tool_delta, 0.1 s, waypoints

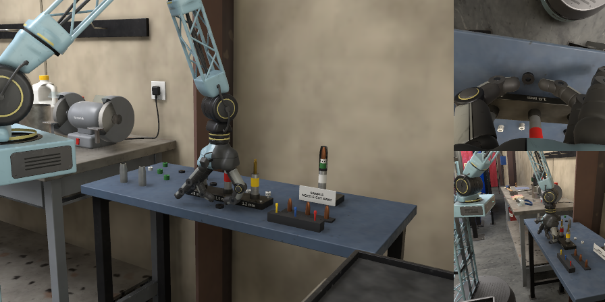R -21 430 1338, 0 100 1, -88 -1 48, 32, tips 0 -29 158, 30 122 159, 0 26 160, -30 122 159. Camera 449, 0 20 98, 100 0 0

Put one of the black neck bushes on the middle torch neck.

R500500512502501500498t500502499i500502498m500498499r500502498
